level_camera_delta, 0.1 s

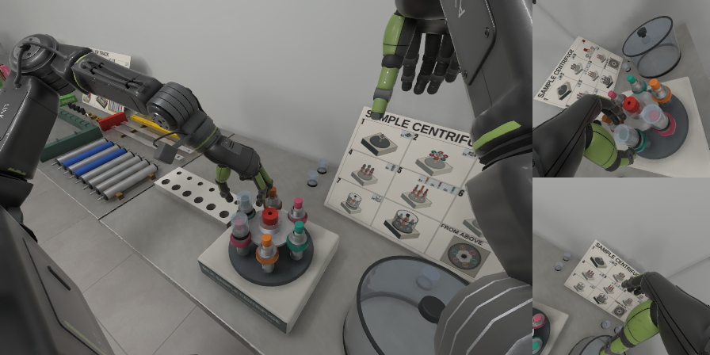R 169 128 328, 0 100 0, 67 0 74, 96, tips 15 -12 123, 21 106 124, 4 106 125, -13 107 122, -28 104 102. L -56 365 391, 3 100 1, -100 2 9, 48, tips 15 -15 124, 24 -79 125, 6 -79 125, -10 -40 65, -22 -40 58. Base. Camera 550, -2 62 78, 100 3 0

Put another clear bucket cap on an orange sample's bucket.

R500500500 L499480500500500500499t500500500m500499500r500500500l500500501 B500500500
